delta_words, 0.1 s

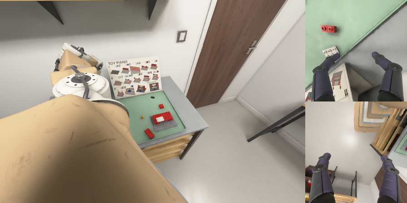R 334 195 -109, 0 100 0, -53 0 85, 126, tips 0 -74 146, 0 74 147. L -375 566 586, 0 100 0, -93 0 38, 82, tips 0 49 146, 0 -49 147. Base. Head 58 46. Camera 615, 0 72 69, 100 0 0

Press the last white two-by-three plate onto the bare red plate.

R right 0 L right 8 up 3 near 15 tipnear 1 cw 12 close 22t500489491i500512490 B500500500
